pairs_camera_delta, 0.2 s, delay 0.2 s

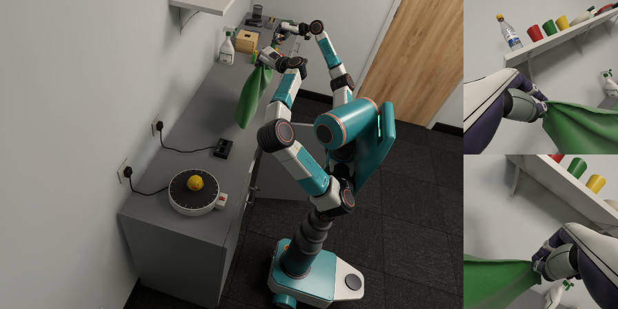R 225 -604 1661, -63 48 60, -73 -63 -26, 0, tips 16 42 123, 23 52 120, 6 48 123, -8 29 64, -17 31 56. L 133 -401 1363, -34 9 93, 55 83 12, 0, tips 18 -51 121, 22 -62 123, 5 -42 121, -12 -48 119, -28 -50 106. Camera 2086, 9 -67 -74

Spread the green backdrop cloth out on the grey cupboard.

R: position x=+18 y=-40 z=+2 rotation rx=+6.4 ry=+7.5 rz=+9.7 thumb thumb_x=+7 thumb_y=+45 thumb_z=-32 index index_x=-5 index_y=-20 index_z=-10 middle middle_x=-3 middle_y=-22 middle_z=-16 ring ring_x=+0 ring_y=+0 ring_z=-1 little little_x=+0 little_y=+0 little_z=+1 | L: position x=+7 y=+33 z=+32 rotation rx=-4.8 ry=-8.3 rz=+4.3 thumb thumb_x=+4 thumb_y=-37 thumb_z=-28 index index_x=-3 index_y=+30 index_z=-13 middle middle_x=+0 middle_y=+7 middle_z=-5 ring ring_x=+0 ring_y=+0 ring_z=+0 little little_x=+0 little_y=+0 little_z=+0
